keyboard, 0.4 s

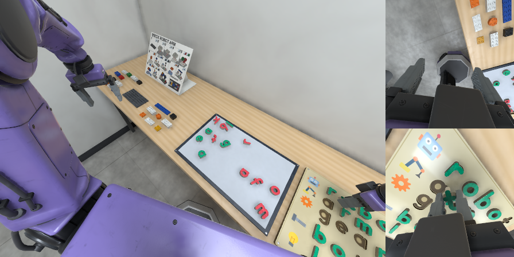R 576 547 60, -1 100 1, 97 1 23, 25. L -337 335 382, 0 100 0, 96 0 29, 94. Base. Camera 603, 0 81 59, 100 0 0

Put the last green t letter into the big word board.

R> d87 f1 s49 e28 x3
